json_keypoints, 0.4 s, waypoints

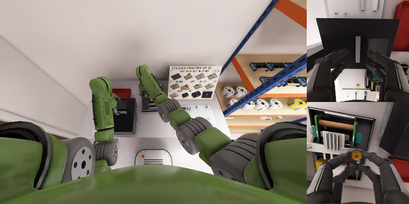R 586 67 112, 0 1 -100, -23 97 1, 20, tips 19 -20 147, 18 16 146, -18 5 146, -18 -6 146. L 413 254 188, 0 0 -100, 100 0 0, 46, tips 18 31 147, 18 -31 146, -18 -31 147, -18 31 146. Base. Head 0 60. Camera 100 1 827, 50 0 -87, 0 -100 0
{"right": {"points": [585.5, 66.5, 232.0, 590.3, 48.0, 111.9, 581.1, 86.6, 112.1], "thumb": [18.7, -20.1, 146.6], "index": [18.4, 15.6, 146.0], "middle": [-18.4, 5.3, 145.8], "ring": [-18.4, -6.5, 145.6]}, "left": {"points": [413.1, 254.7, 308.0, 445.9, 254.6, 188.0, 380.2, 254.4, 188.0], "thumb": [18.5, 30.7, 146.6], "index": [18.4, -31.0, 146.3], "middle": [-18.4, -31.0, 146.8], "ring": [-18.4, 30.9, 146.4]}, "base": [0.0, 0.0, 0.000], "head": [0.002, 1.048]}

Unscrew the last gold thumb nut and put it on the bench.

{"right": {"points": [583.9, 71.5, 231.8, 590.8, 61.5, 111.8, 578.0, 82.5, 111.8], "thumb": [17.9, -9.2, 143.7], "index": [18.4, 5.4, 142.5], "middle": [-18.4, -5.1, 141.4], "ring": [-18.4, 3.9, 141.2]}, "left": {"points": [413.1, 254.8, 307.9, 446.3, 254.9, 187.9, 379.7, 254.7, 187.9], "thumb": [18.5, 30.9, 146.6], "index": [18.4, -31.9, 146.0], "middle": [-18.4, -31.7, 146.5], "ring": [-18.4, 31.2, 146.1]}, "base": [-0.1, 0.1, 0.000]}
